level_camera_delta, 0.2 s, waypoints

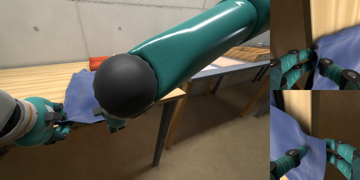R -76 239 238, -28 77 58, 33 64 -69, 23, tips 0 -21 145, 12 19 147, -12 20 146. L -207 235 201, -16 77 62, -18 -64 74, 0, tips 0 4 145, 12 -12 146, -12 -10 148. Base. Head -20 32. Camera 264, 0 53 85, 100 0 0

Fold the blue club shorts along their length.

R502499495t500500500i500500500m500500500 L500500500t500485492i500508497m500515493 B500500500
